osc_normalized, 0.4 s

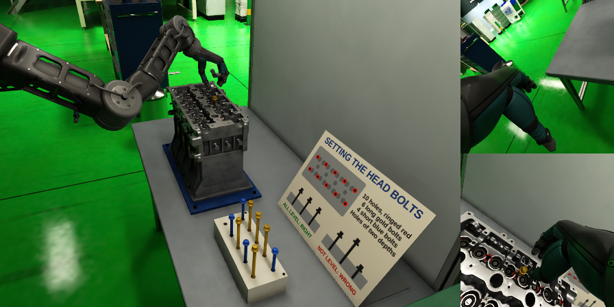R 607 -561 353, 1 -11 -99, 64 -76 9, 25, tips 15 27 124, 23 67 125, 6 67 125, -10 41 66. L 576 -4 163, 0 0 -100, -100 0 0, 96, tips 15 12 123, 21 -106 124, 4 -106 125, -13 -107 122. Camera -445 -968 782, 80 26 -54, 31 -95 0

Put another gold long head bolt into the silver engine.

[-0.181, -0.124, -0.003, 0.000, 0.000, 0.000, 0.59, 0.007, 0.038, -0.006, -0.001, -0.024, -0.001, 0.000, -0.017, -0.006, 0.000, 0.000, -0.008, 0.000, 0.000, 0.000, 0.000, 0.000, 0.000, -1.00, 0.000, 0.000, 0.000, 0.000, 0.000, 0.000, 0.000, 0.000, 0.000, 0.000, 0.000, 0.000]
